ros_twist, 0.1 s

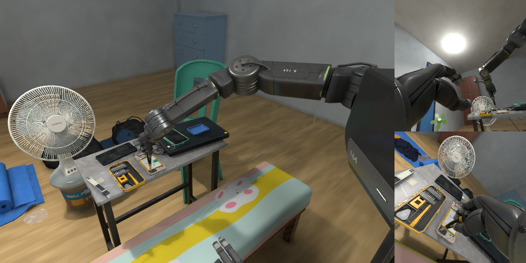R 680 -271 99, 0 -7 -100, 67 -74 6, 5, tips 12 31 104, 21 48 105, 4 49 105, -8 36 46, -19 35 42. L 398 83 110, 53 -82 -18, -42 -7 -90, 41, tips 12 -13 105, 20 -66 106, 5 -66 105, -8 -34 55, -18 -33 50. Camera 416 414 602, 11 -86 -50, -99 -12 0

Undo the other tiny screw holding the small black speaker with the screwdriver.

right_twist: {linear: {x: -0.005, y: -0.005, z: -0.001}, angular: {x: -0.01, y: 0.00, z: 1.24}}
right_gripper: {position: 0.000}
right_thumb: {thumb_x: 0.000, thumb_y: 0.000, thumb_z: 0.000}
right_index: {index_x: 0.000, index_y: 0.000, index_z: 0.000}
right_middle: {middle_x: 0.000, middle_y: 0.000, middle_z: 0.000}
right_ring: {ring_x: 0.000, ring_y: 0.000, ring_z: 0.000}
right_little: {little_x: 0.000, little_y: 0.000, little_z: 0.000}
left_twist: {linear: {x: 0.000, y: 0.000, z: 0.000}, angular: {x: 0.00, y: 0.00, z: 0.00}}
left_gripper: {position: 0.041}
left_thumb: {thumb_x: 0.000, thumb_y: 0.000, thumb_z: 0.000}
left_index: {index_x: 0.000, index_y: 0.000, index_z: 0.000}
left_middle: {middle_x: 0.000, middle_y: 0.000, middle_z: 0.000}
left_ring: {ring_x: 0.000, ring_y: 0.000, ring_z: 0.000}
left_little: {little_x: 0.000, little_y: 0.000, little_z: 0.000}
